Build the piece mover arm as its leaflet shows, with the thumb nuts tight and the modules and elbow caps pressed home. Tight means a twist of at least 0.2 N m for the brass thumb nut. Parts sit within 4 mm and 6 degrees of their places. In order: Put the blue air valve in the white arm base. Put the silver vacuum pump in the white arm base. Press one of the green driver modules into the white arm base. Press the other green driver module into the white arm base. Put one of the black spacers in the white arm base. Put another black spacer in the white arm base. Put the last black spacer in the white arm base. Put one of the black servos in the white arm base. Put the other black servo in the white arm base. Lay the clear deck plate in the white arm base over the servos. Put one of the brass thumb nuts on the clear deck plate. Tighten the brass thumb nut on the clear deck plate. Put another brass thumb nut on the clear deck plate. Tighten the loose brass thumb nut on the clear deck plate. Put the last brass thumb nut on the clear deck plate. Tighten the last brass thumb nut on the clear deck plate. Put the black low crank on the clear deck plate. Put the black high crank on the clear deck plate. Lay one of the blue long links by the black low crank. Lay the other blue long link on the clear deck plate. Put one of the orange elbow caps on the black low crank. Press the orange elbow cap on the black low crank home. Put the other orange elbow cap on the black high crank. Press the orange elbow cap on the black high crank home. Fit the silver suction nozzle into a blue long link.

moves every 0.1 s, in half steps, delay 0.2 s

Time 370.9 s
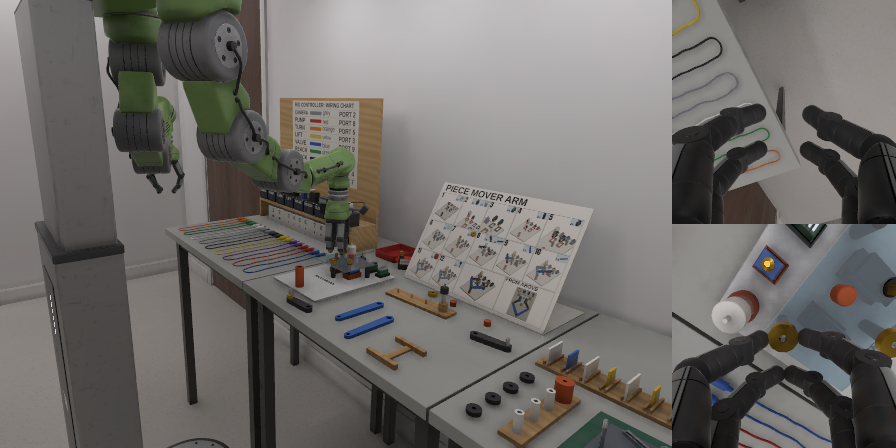C514 R504603574500600500479500402024t517480646i518520646m482507646r482492646e468535505 L361570629500600500402500479030t518523647i518477647m482477646r482523647e377535558

Rt501496500m500514500r500486500
Rt501500501i500504501m500511501r500490501
Rt500503501
Rt500503500
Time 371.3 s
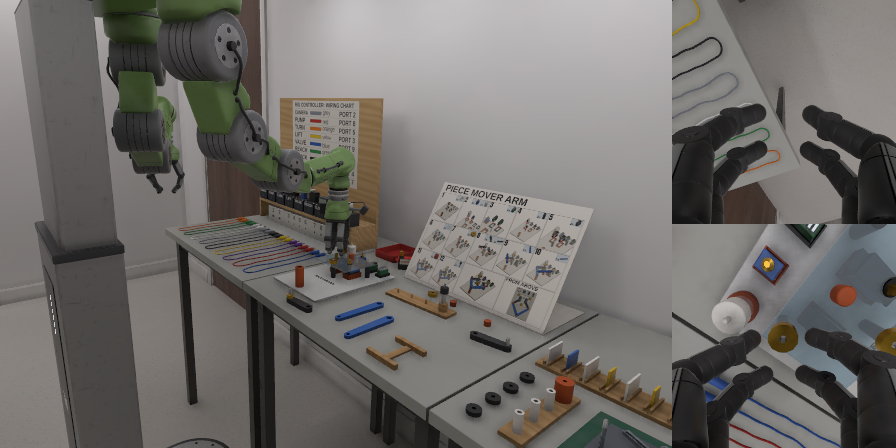C514 R504603574500600500478500402037t518474646i518526646m482520646r482480646e468535505 L361570629500600500402500479030t518523647i518477647m482477646r482523647e377535558

Rr500499500
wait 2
R500480497i500501500
R503460492502492501500t500502500i500497500m500497500r500503500
R522446474503466500500t500503500i500495500
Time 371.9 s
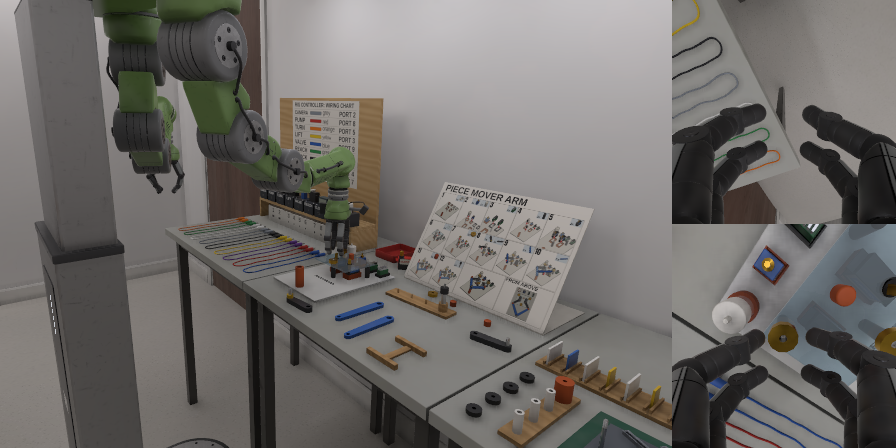C514 R504603574500600499478499402033t518477646i518526647m482523647r482477647e468535505 L361570629500600500402500479030t518523647i518477647m482477646r482523647e377535558

R540450450500436500500
R555468434498412499500t500501500i500498500
R562492429498402499500t500505499i500493498m500492498r500508498
R552506439499418502500t500501500i500498500m500499500r500501500
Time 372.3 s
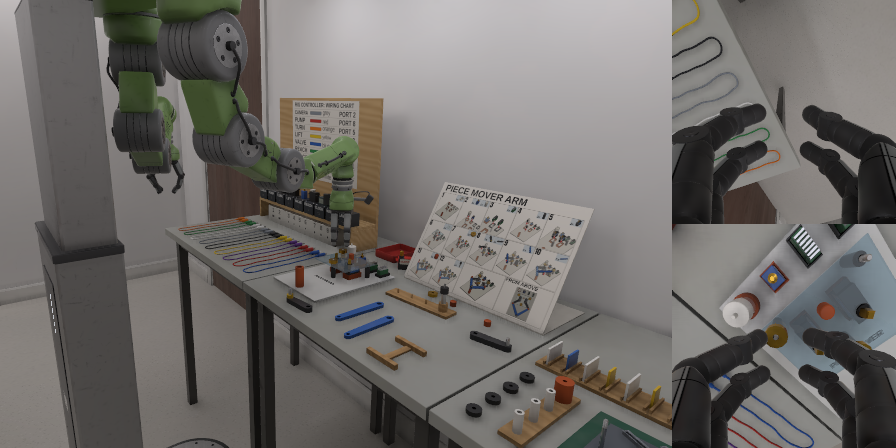C514 R508594569500600501501501400027t518479646i518523647m482520647r482479647e469535502 L361570629500600500402500479030t518523647i518477647m482477646r482523647e377535558

R536506457499444502500m500501500r500499500
R517502478500470500500t500498501
R504500491
hold
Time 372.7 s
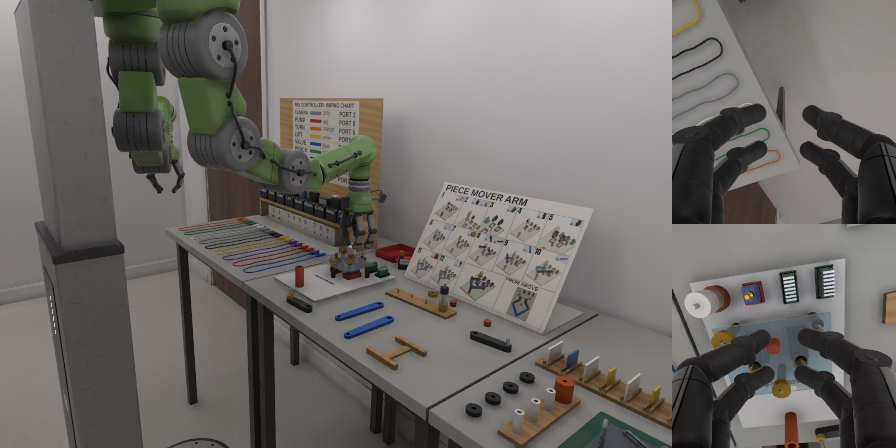C514 R518593558500600500554501416022t518482646i518520646m482518646r482482646e472534496 L361570628500600500402500479030t518523647i518477647m482477646r482523647e377535558

R500498497
hold
B501493500
B503481500
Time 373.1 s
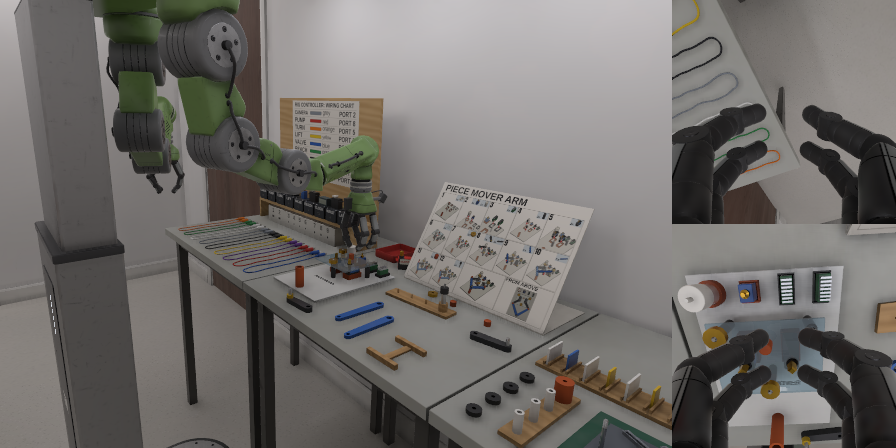C514 R519593557500600500559500419024t518480647i518520647m482520646r482480646e472534495 L360570629500600500402500479030t518523647i518477647m482477646r482523647e377535558

R502500494500500500500 B504466500
R507500490 B506454500
B507444500
B508438500
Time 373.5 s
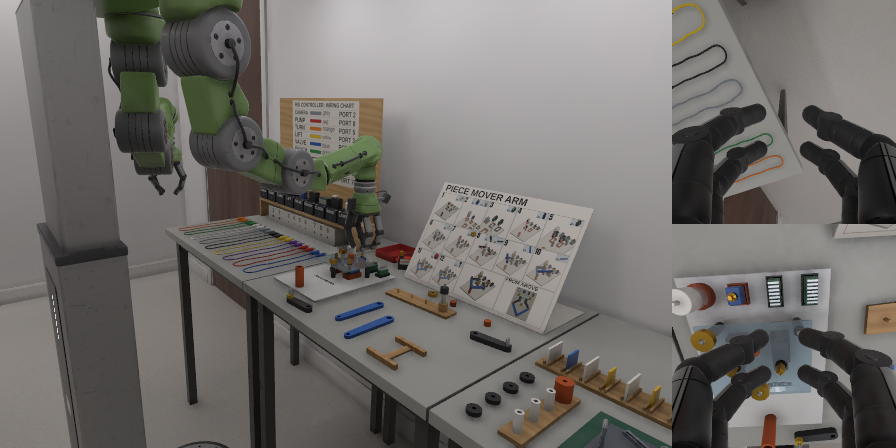C514 R523593553500600500558499419024t518480647i518520647m482520646r482480646e477534490 L364571625500600500402500479030t518523647i518477647m482477646r482523647e383535553

B508435499
B508437499
B508443500
B507451500
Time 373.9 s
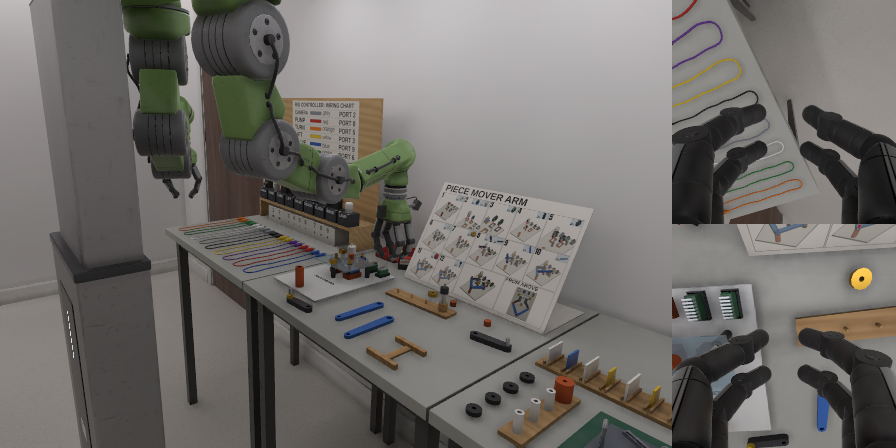C514 R542594534500600500558500419024t518480647i518520647m482520646r482480646e495534472 L384570605500600501402500479030t518523647i518477647m482477646r482523647e400535535

B505462500
B503474500
B502489500
B508498500
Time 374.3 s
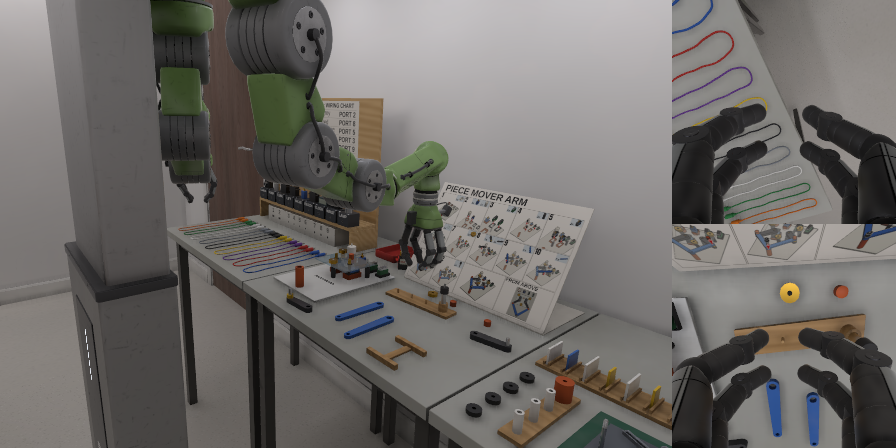C514 R557594519500600500558500419024t518480647i518520647m482520646r482480646e510534458 L399570591500600501402500479030t518523647i518477647m482477646r482523647e415535521

B518501500
B527501500
B526500500
B516500500
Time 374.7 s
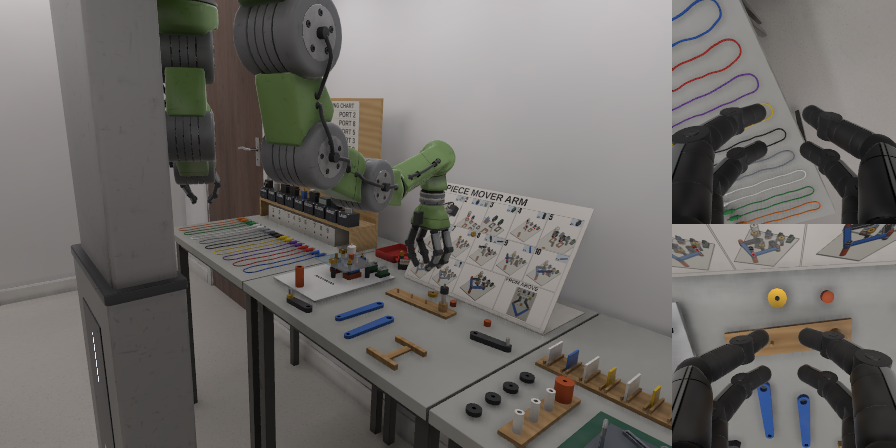C514 R560592519501600500558500419024t518480647i518520647m482520646r482480646e514534458 L401570590500600501402501479030t518523647i518477647m482477646r482523647e419535521

hold
hold
hold
hold
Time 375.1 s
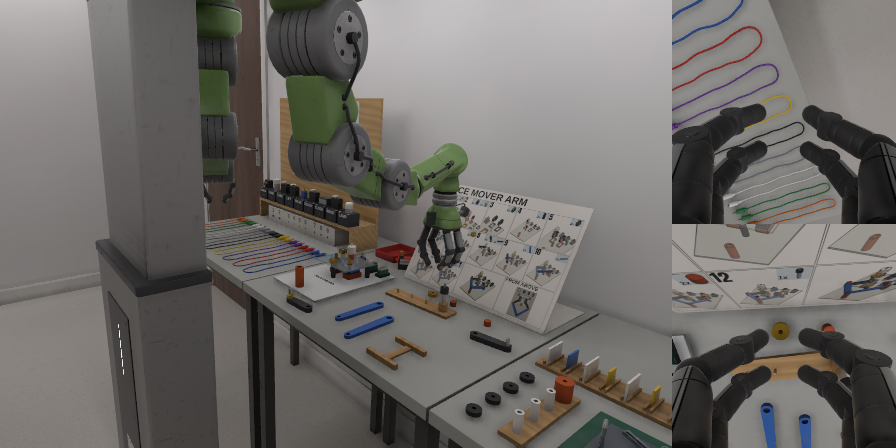C514 R569595525499600499558500419024t518480647i518520647m482520646r482480646e520534462 L411571597499600500402499479030t518523647i518477647m482477646r482523647e425535525

hold
L511502506499500502500
hold
hold
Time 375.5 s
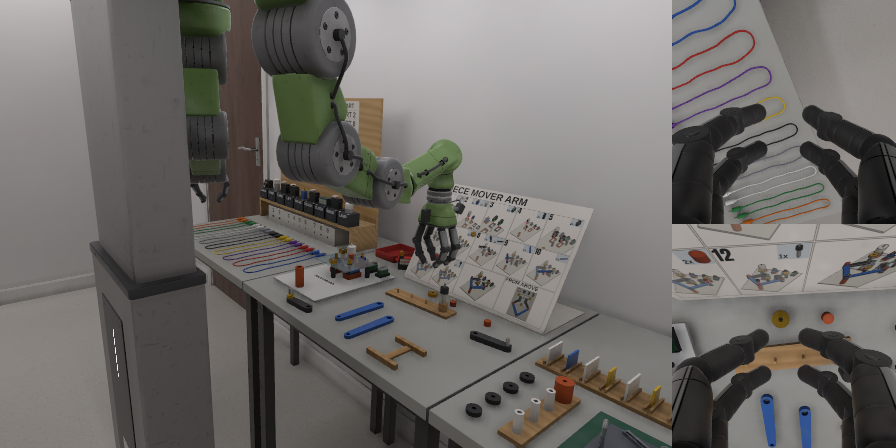C514 R565593523500600500558500419024t518480647i518520647m482520646r482480646e520534462 L407570595500600501402500479030t518523647i518477647m482477646r482523647e425535525

hold
hold
R497512498
R499530502
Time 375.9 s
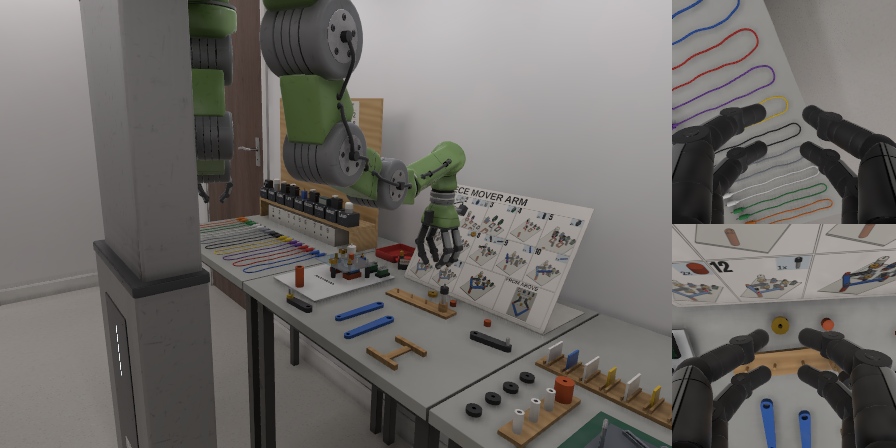C514 R567594524500600500558500419024t518480647i518520647m482520646r482480646e520534462 L408570596500600500402500479030t518523647i518477647m482477646r482523647e425535525

R498550503
R496560502
R496554499
R497538498
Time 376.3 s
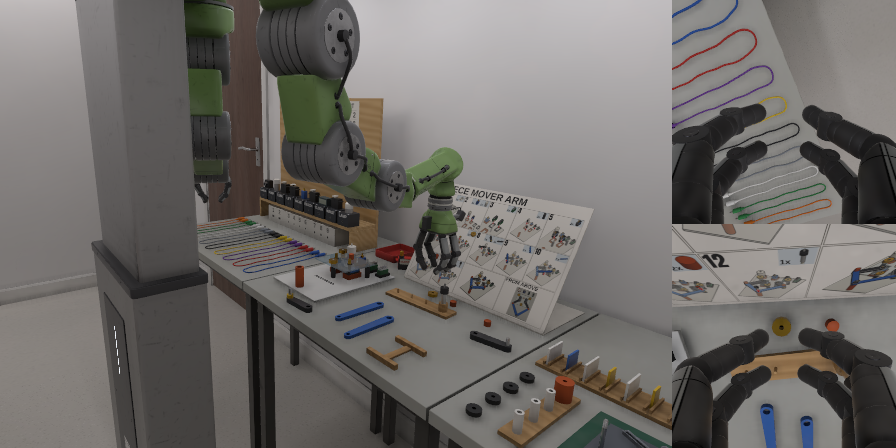C514 R566599524500600500558500419024t518480647i518520647m482520646r482480646e520536462 L408570595500600500402500479030t518523647i518477647m482477646r482523647e425535525

R497520498
L500498497
hold
hold
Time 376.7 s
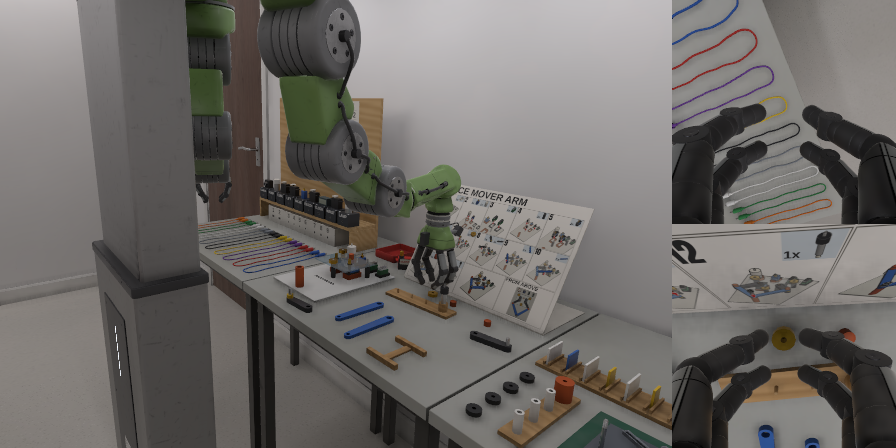C514 R565608524500600500558500419024t518480647i518520647m482520646r482480646e520538462 L408570595500600500402500479030t518523647i518477647m482477646r482523647e425535525

R504512501501498498500
R506526502
R503534500
R501530498
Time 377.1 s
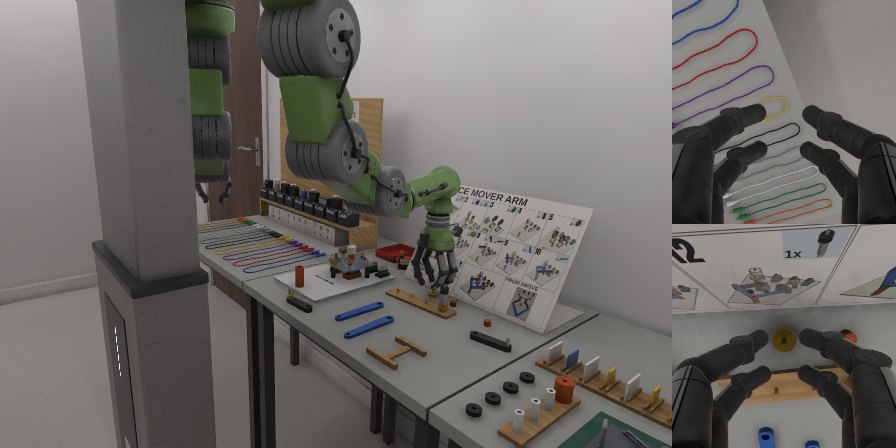C514 R565609525500600500559500419024t518480647i518520647m482520646r482480646e520538463 L408570595500600500402500479030t518523647i518477647m482477646r482523647e425535525

R500520497
hold
hold
Rt500503500i500497500m500498500r500502500
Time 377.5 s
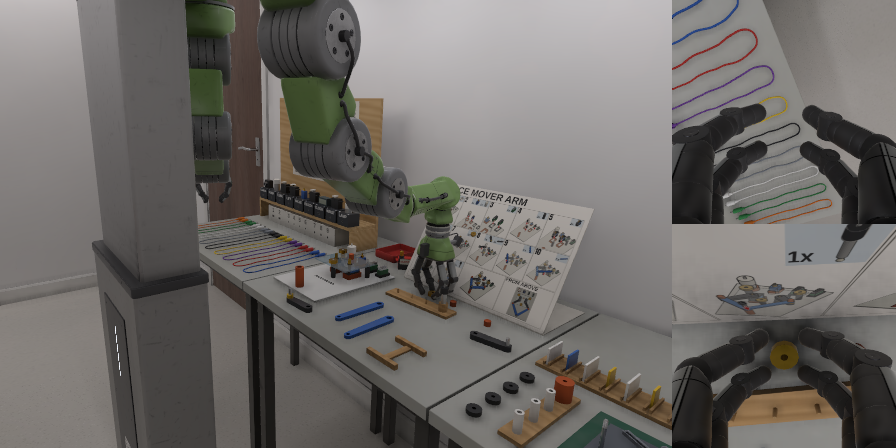C514 R566615525500600500559500419024t518480647i518520647m482520646r482480646e520539464 L408570596500600500402500479030t518523647i518477647m482477646r482523647e425535525

Rt500505500i500495500m500495500r500504500
Rt500506500i500495500
Rt500505500i500495500m500495500r500504500
Rt500505500i500495500m500495500r500504500
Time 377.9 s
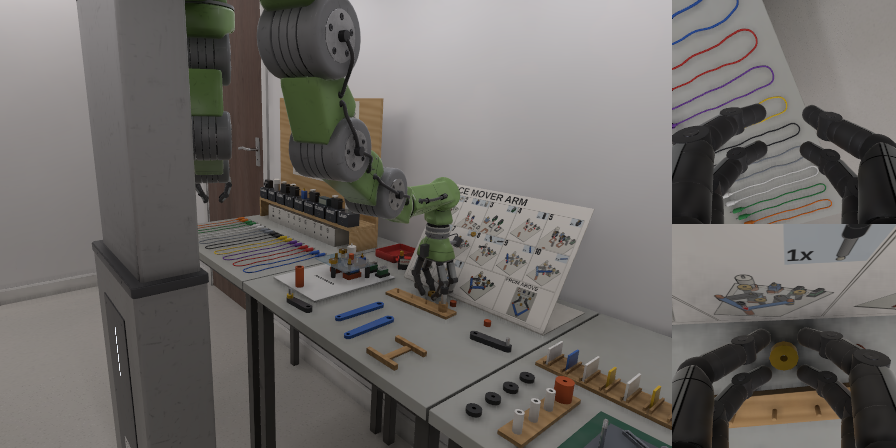C514 R566615525501600500559500419019t518483647i518518647m482518646r482481646e520539463 L408570595500600500402500479030t518523647i518477647m482477646r482523647e425535525

Rt500505500i500495500m500495500r500504500
Rt500505500i500495500m500495500r500505500
Rt500505500i500495500m500495500r500505500
Rt500505500i500495500m500495500r500505500
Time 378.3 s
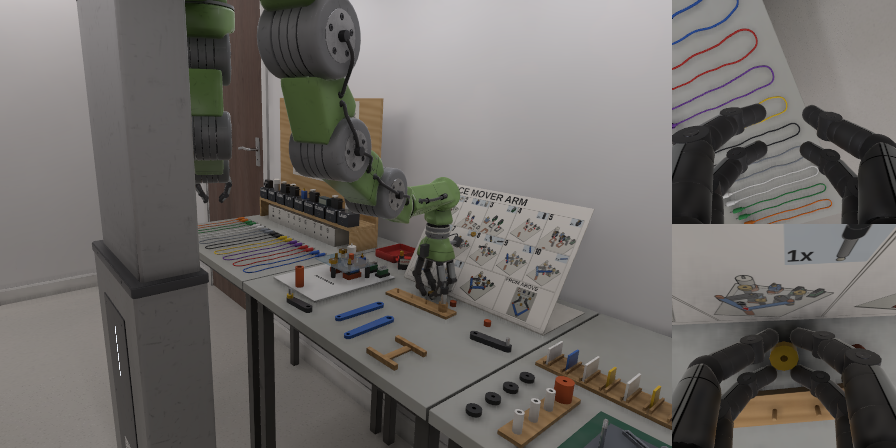C514 R566615525501600500559500419007t518489647i518513647m482512647r482486646e520539463 L408570595500600500402500479030t518523647i518477647m482477646r482523647e425535525

Ri500495500m500495500r500505500
Ri500495500m500495500r500505500
Rt500502499i500498499m500498499r500501499
Rt500506497i500492496m500493496r500506497
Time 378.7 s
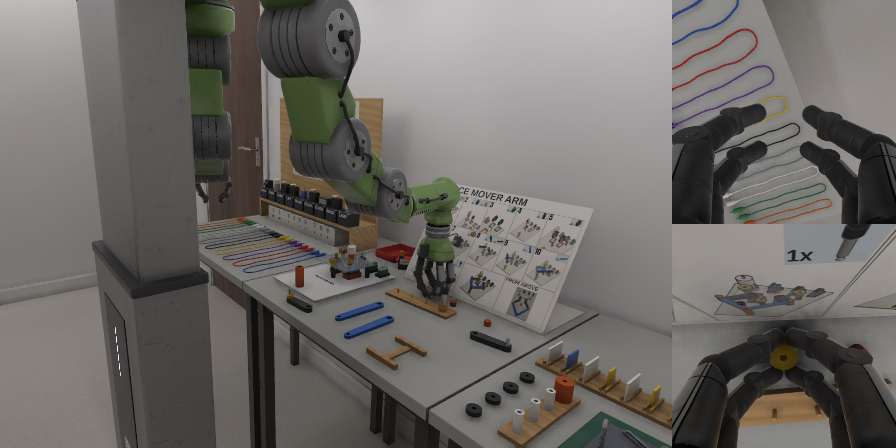C514 R566615525501600500559500419000t518494647i518508647m482508647r482491647e520539463 L408570595500600500402500479030t518523647i518477647m482477646r482523647e425535525

Rt500510496i500487494m500488494r500511495
Rt500511495i500484493m500486494r500514494
Ri500485493m500487494
hold
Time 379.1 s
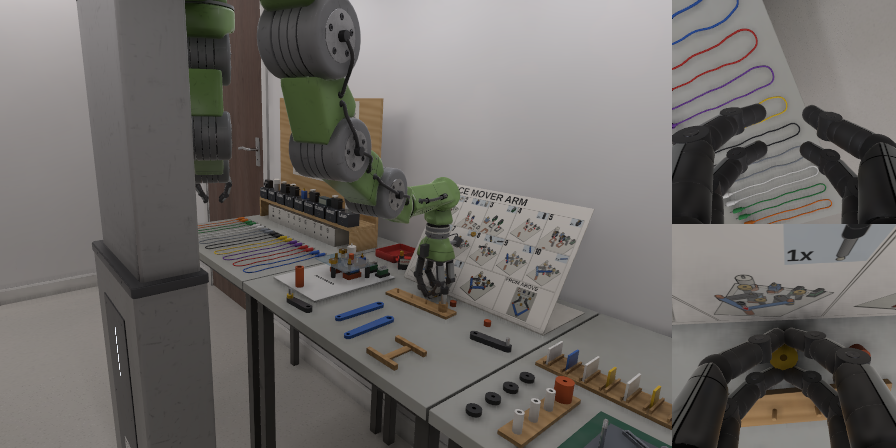C514 R566615525501600500559500419000t519495647i518507647m482506646r482493646e520539463 L408570595500600500402500479030t518523647i518477647m482477646r482523647e425535525

hold
R498480499
R493458502502498501500
R476436515502490501500
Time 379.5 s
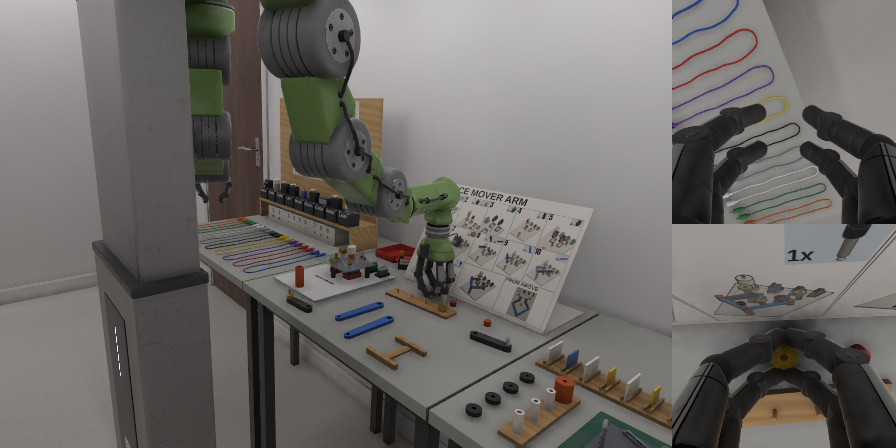C514 R566615525501600500559500419000t519495647i518506647m482505646r482494646e520539463 L408570595500600500402500479030t518523647i518477647m482477646r482523647e425535525

R452426526500482500500
R426432544498472499500
R405444558499464502500
R395454566499460502500
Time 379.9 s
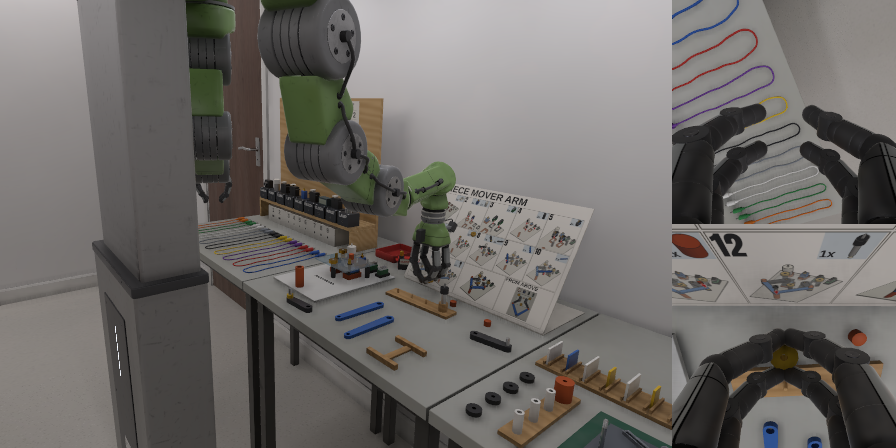C514 R561604528501600501564501423000t519495647i518506647m482505646r482494646e518538463 L408570595500600500402500479030t518523647i518477647m482477646r482523647e425535525

R396456567500460500500
R399458564500460500500
R406466557499464502500
R430494542500472503500
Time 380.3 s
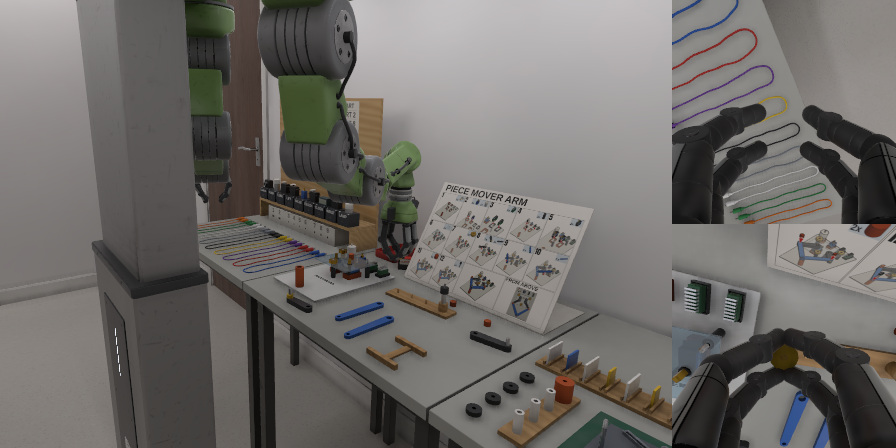C514 R541594541501600501582500443000t519495647i518506647m482505646r482494646e510534469 L408570596500600500402500479030t518523647i518477647m482477646r482523647e425535525

R454522528502482501500
R477540510
R492540501502498501500
R500526497
